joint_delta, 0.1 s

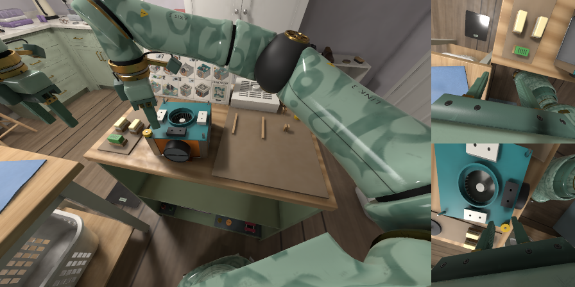R joints 110 -1 -81 70 -130 125 111, 523 50 1005, 0 0 -100, -99 -12 0, 36. L joints 128 42 -109 81 144 -111 44, 578 282 1014, 0 0 -100, -47 -88 0, 60. Torso joints 233. Base. Head -17 50. Camera 186 -22 1262, 61 -19 -77, -29 -96 0

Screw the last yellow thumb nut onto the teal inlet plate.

R509536488534521493411500 B500500500
